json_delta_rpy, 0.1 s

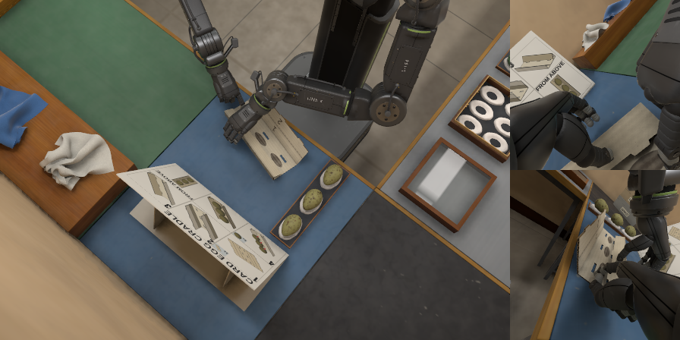R 397 -102 7, 1 3 -100, 36 93 3, 0, tips 28 66 79, 24 92 102, 5 34 54, -8 32 49, -18 31 46. L 476 -16 35, 17 -4 -99, -95 26 -17, 41, tips 13 -12 105, 18 -66 105, 3 -66 106, -11 -66 102, -23 -68 92. Base. Camera 890 391 1419, -24 -20 -95, -64 77 1

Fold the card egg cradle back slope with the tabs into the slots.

{"left": {"position": {"x": 0.5, "y": -0.1, "z": -0.5}, "grip": 0.32}}
